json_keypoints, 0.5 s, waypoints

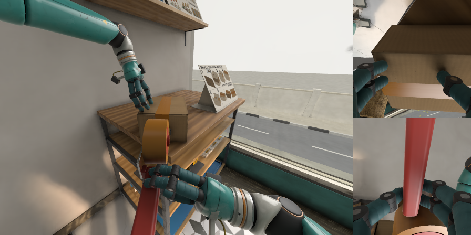R 362 81 54, 8 99 13, -29 -11 95, 16, tips 0 -18 145, 12 16 146, -12 13 146. L 620 183 134, -3 -35 -94, 100 7 -5, 68, tips 0 43 146, 12 -42 147, -12 -41 147. Base. Head 8 24. Camera 199 12 271, 91 13 -40, 14 -99 0
{"right": {"points": [352.7, -37.3, 38.4, 367.2, 83.1, 37.5, 357.1, 79.3, 71.4], "thumb": [0.0, -18.2, 144.6], "index": [11.5, 15.8, 146.1], "middle": [-11.5, 13.1, 146.2]}, "left": {"points": [622.9, 225.2, 246.3, 663.6, 186.4, 131.5, 576.1, 180.4, 136.1], "thumb": [0.0, 43.4, 145.6], "index": [11.5, -41.7, 147.0], "middle": [-11.5, -41.3, 146.5]}, "base": [0.0, 0.0, 0.000], "head": [0.139, 0.418]}

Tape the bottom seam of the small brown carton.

{"right": {"points": [354.3, -37.4, 70.4, 366.1, 82.4, 72.4, 363.2, 80.6, 92.8], "thumb": [0.0, 6.5, 133.3], "index": [11.5, -5.2, 136.7], "middle": [-11.5, -7.5, 136.7]}, "left": {"points": [621.4, 225.8, 236.4, 664.2, 187.5, 121.6, 573.4, 181.5, 125.9], "thumb": [0.0, 43.5, 145.7], "index": [11.5, -48.2, 148.5], "middle": [-11.5, -40.6, 146.6]}, "base": [1.0, -0.2, 0.000], "head": [0.127, 0.412]}
